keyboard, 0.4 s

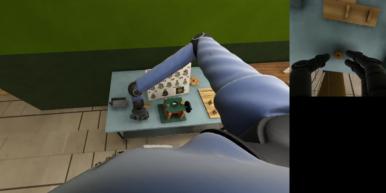R -42 857 340, 0 100 0, 99 -1 17, 44, tips 0 -34 176, 15 33 178, -15 33 178. Base. Camera 887, 0 84 54, 100 0 0

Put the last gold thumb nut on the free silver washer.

> f4 s2 x5 thumb 0 1 0 index 0 -2 0 middle 0 -3 0
